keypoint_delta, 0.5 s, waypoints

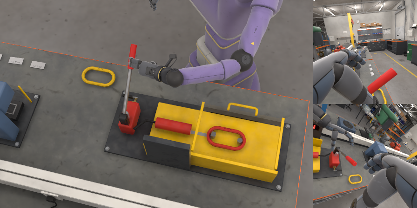R -76 1464 1139, 0 100 0, -86 0 -51, 83, tips 17 -11 104, 26 92 107, 7 92 107. L -174 1599 923, -27 72 64, 94 34 2, 83, tips 16 13 104, 26 -93 106, 7 -93 106. Camera 2916, -7 91 41, 100 7 0

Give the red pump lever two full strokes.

done
